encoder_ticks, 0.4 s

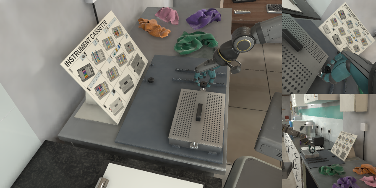R joints -15 -12 4 129 -1 26 4, 411 136 76, 0 0 -100, 96 29 0, 13, tips 14 21 104, 13 55 105, 5 38 53. Torso joints 481. Base. Camera 189 779 642, 48 -57 -67, -82 -56 -11
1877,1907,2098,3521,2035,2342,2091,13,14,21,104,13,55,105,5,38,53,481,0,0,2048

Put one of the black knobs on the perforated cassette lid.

1877,1911,2096,3525,2036,2333,2088,0,14,30,102,14,46,103,5,38,53,481,0,0,2048
